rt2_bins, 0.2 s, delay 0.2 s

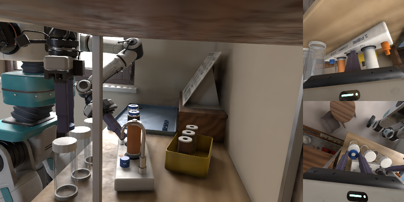R 382 -337 194, 1 0 -100, -34 94 0, 39. L 416 -32 57, 76 -24 -61, 30 95 0, 0. Base. Camera 707 -806 381, -23 95 -21, 97 24 5

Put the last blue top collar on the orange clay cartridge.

0 139 148 129 128 128 128 187 128 128 128 128 128 128 255 128 128 128
